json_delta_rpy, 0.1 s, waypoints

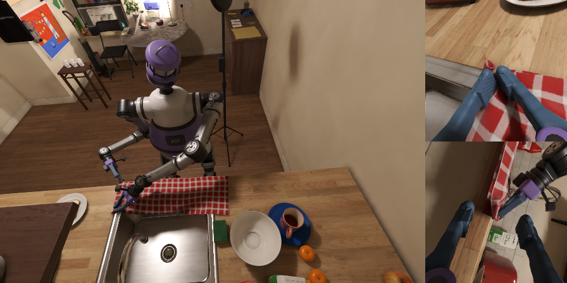R 333 -353 9, 80 58 -15, 12 9 99, 60. L 526 -306 22, 44 -77 -46, -86 -50 0, 4. Camera 925 241 1004, -63 -1 -78, 6 100 -6

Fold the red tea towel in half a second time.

{"right": {"position": {"x": 22.3, "y": 17.4, "z": -5.1}, "rotation": {"roll": 0.3, "pitch": -0.1, "yaw": -0.2}}, "left": {"position": {"x": 0.5, "y": 0.4, "z": -3.2}, "rotation": {"roll": 0.3, "pitch": 0.2, "yaw": 0.0}, "grip": 0.07}}
